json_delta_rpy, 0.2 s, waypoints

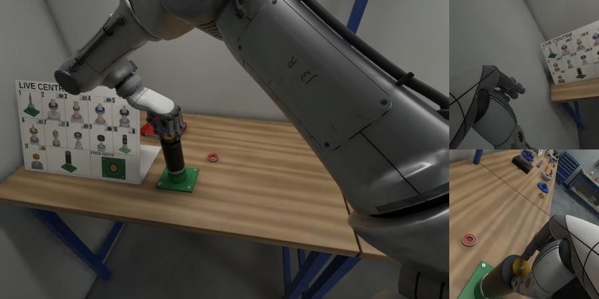R 635 -46 186, 0 0 -100, -51 -86 0, 13, tips 15 30 133, 17 72 134, 7 47 76, -11 44 67. L 460 524 500, 0 0 -100, -100 0 0, 104, tips 9 10 133, 25 -112 135, 7 -113 135, -11 -113 131. Base. Head -20 41. Camera 134 -25 559, 70 -26 -66, -34 -94 0

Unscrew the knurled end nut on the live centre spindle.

{"right": {"position": {"x": 0.6, "y": -0.6, "z": 1.1}, "rotation": {"roll": 0.0, "pitch": 0.1, "yaw": 10.5}, "grip": 0.00, "thumb": {"thumb_x": 1.0, "thumb_y": 14.9, "thumb_z": -3.9}, "index": {"index_x": 1.8, "index_y": -13.9, "index_z": -4.0}, "middle": {"middle_x": 0.0, "middle_y": 0.0, "middle_z": -2.3}, "ring": {"ring_x": 0.0, "ring_y": 0.0, "ring_z": -3.0}}, "left": {"position": {"x": 0.0, "y": -0.1, "z": 0.0}, "rotation": {"roll": 0.1, "pitch": -0.1, "yaw": 0.0}}}
